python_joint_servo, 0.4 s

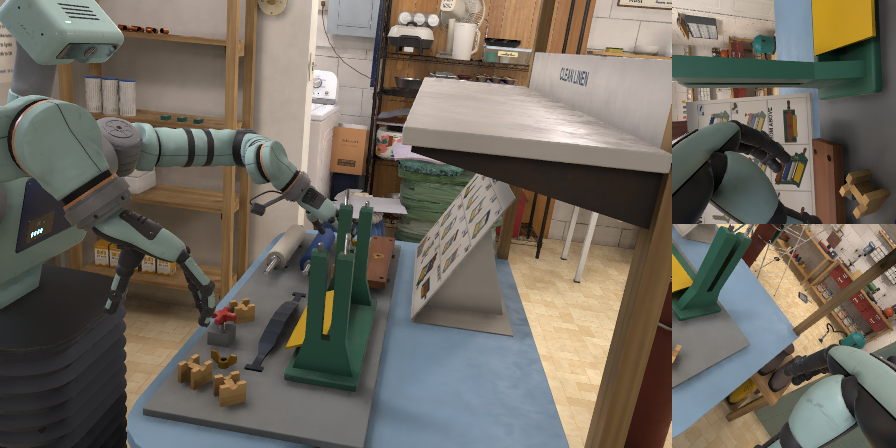R joints 76 109 -45 117 119 -74 48, 489 -355 215, 0 0 -100, 99 17 0, 81, tips 13 -10 103, 18 89 104, 3 90 105. L joints 80 67 -55 119 71 -106 62, 588 235 123, 30 56 -77, -89 45 -3, 54, tips 13 -6 105, 18 -72 106, 4 -72 106. Torso joints 155. Base. Camera 745 -881 504, -13 94 -30, 98 16 8
right.servo_j([1.329, 1.910, -0.777, 2.049, 2.071, -1.293, 0.831])
right.gripper.move(0.081)
right.move_thumb(0.013, -0.010, 0.103)
right.move_index(0.018, 0.089, 0.104)
right.move_middle(0.003, 0.090, 0.105)
left.servo_j([1.390, 1.162, -0.965, 2.080, 1.236, -1.843, 1.078])
left.gripper.move(0.054)
left.move_thumb(0.013, -0.006, 0.105)
left.move_index(0.018, -0.072, 0.106)
left.move_middle(0.004, -0.072, 0.106)
torso.move(0.155)
base.move(0.000, 0.000, 0.000)

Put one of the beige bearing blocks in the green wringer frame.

right.move_middle(0.003, 0.089, 0.105)
left.servo_j([1.268, 1.170, -1.024, 2.076, 0.968, -1.689, 0.929])
left.gripper.move(0.041)
left.move_thumb(0.013, -0.013, 0.105)
left.move_index(0.018, -0.067, 0.106)
left.move_middle(0.004, -0.066, 0.106)
